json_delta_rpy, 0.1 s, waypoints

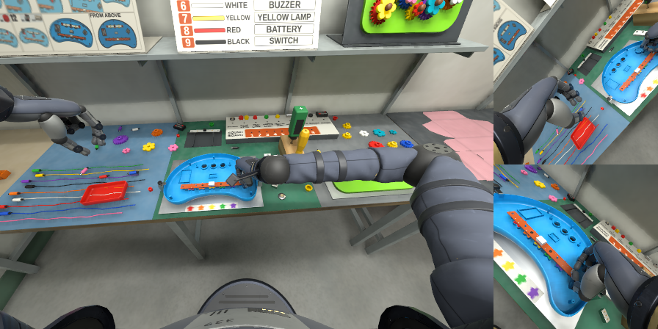R 481 21 40, 3 17 -98, 91 40 10, 0, tips 17 35 106, 19 54 108, 6 44 71, -10 41 63, -21 39 58. L 420 360 268, 0 0 -100, -97 25 0, 19, tips 15 -30 124, 24 -64 126, 7 -63 126, -10 -40 66, -22 -39 60. Base. Head 0 49. Camera 129 0 532, 66 0 -75, 0 -100 0

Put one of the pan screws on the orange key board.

{"right": {"position": {"x": 0.4, "y": 0.2, "z": 1.1}, "rotation": {"roll": -0.2, "pitch": -0.1, "yaw": 0.0}, "grip": 0.05, "thumb": {"thumb_x": 0.0, "thumb_y": -5.2, "thumb_z": 0.6}, "index": {"index_x": -1.0, "index_y": 5.2, "index_z": 0.1}, "middle": {"middle_x": -0.1, "middle_y": 0.0, "middle_z": 0.0}, "ring": {"ring_x": -0.1, "ring_y": -0.8, "ring_z": 0.9}, "little": {"little_x": 0.2, "little_y": 0.0, "little_z": -0.1}}, "left": {"position": {"x": -0.2, "y": -0.4, "z": 0.0}, "rotation": {"roll": 0.0, "pitch": -0.2, "yaw": 0.7}, "thumb": {"thumb_x": -0.7, "thumb_y": 1.1, "thumb_z": -0.2}, "index": {"index_x": 0.0, "index_y": 0.4, "index_z": 0.0}, "middle": {"middle_x": 0.0, "middle_y": -0.6, "middle_z": 0.0}, "ring": {"ring_x": 0.0, "ring_y": 0.1, "ring_z": -0.8}, "little": {"little_x": 0.2, "little_y": 0.0, "little_z": 0.1}}, "head": {"pan": 0.1, "tilt": -0.2}}
